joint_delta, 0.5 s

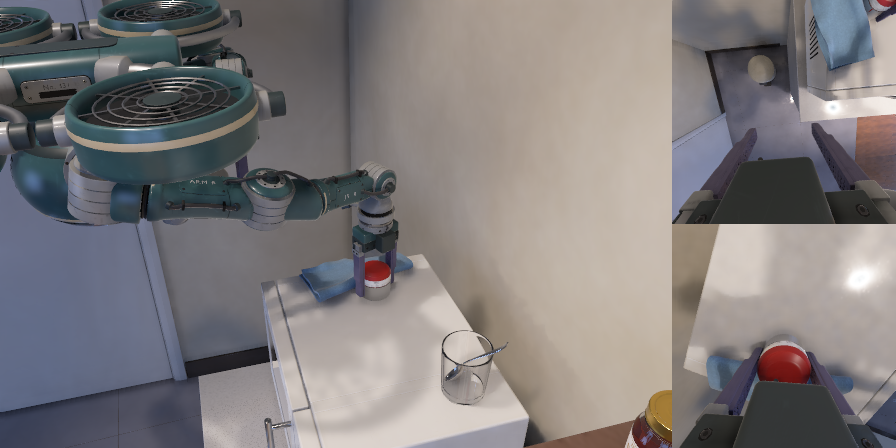R joints 74 5 -80 33 74 -82 97, 458 -120 23, 0 0 -100, -94 -34 0, 62. L joints 88 35 -75 129 97 -102 95, 240 98 170, 0 0 -100, 0 -100 0, 80. Torso joints 910. Camera 171 -1022 761, 19 82 -53, 97 -25 -3

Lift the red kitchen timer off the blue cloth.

R512584479626526481542486 L501500501499501499500500
